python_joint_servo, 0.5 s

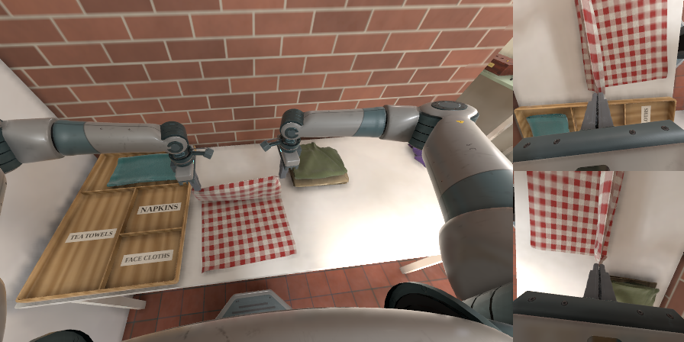R joints 81 37 -98 106 76 -78 -21, 582 -167 981, 6 0 -100, 100 5 6, 2. L joints 87 37 -108 111 78 -72 -11, 561 173 981, 6 0 -100, -100 -5 -6, 2. Torso joints 856. Base. Head -7 51. Camera 130 -9 1576, 63 -7 -77, -11 -99 0
right.servo_j([1.412, 0.638, -1.710, 1.856, 1.321, -1.366, -0.367])
right.gripper.move(0.002)
left.servo_j([1.526, 0.649, -1.881, 1.930, 1.354, -1.255, -0.194])
left.gripper.move(0.002)
torso.move(0.856)
base.move(0.000, 0.000, 0.000)
head.move(-0.114, 0.884)

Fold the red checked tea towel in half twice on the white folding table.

right.servo_j([1.411, 0.638, -1.710, 1.854, 1.322, -1.366, -0.368])
right.gripper.move(0.005)
left.servo_j([1.526, 0.648, -1.882, 1.928, 1.354, -1.255, -0.194])
